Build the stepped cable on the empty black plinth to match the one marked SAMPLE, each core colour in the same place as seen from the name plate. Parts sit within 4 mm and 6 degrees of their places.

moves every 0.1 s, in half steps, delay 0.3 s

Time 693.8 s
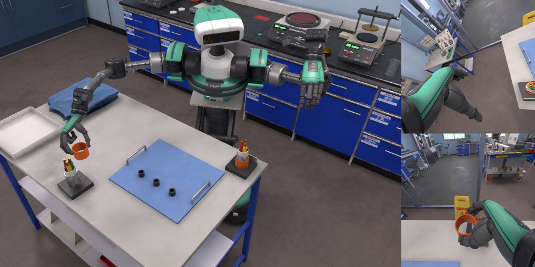C540 R373724499537579451420500440054t515512624i524580625m506581625r490542556l478542551e391702622 L592672514500600500518500598096t515512623i521394624m504394625r487393622l472396602e627694573

R478510496
R490506499
R496504499
R500502500t500518498r500501500
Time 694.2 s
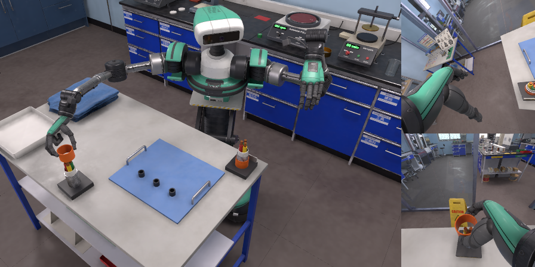C540 R361725497535579450418500443054t515512624i524580625m506581625r490542556l478542551e393702615 L592672514500600500518500598096t515512623i521394624m504394625r487393622l472396602e627694573

hold
hold
R500518500499500498500
R501540498497500495500
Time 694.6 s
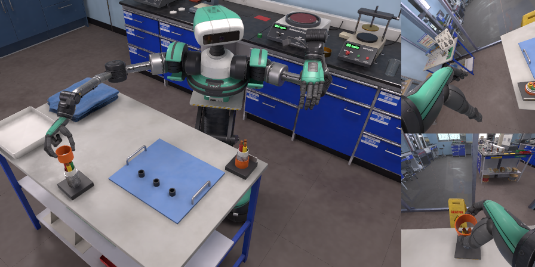C540 R361726497535579450418499443054t515512624i524580625m506581625r490543556l478542551e393702614 L592672514500600500518500598096t515512623i521394624m504394625r487393622l472396602e627694573

R501562498
R501572498
R500570500
R499556502
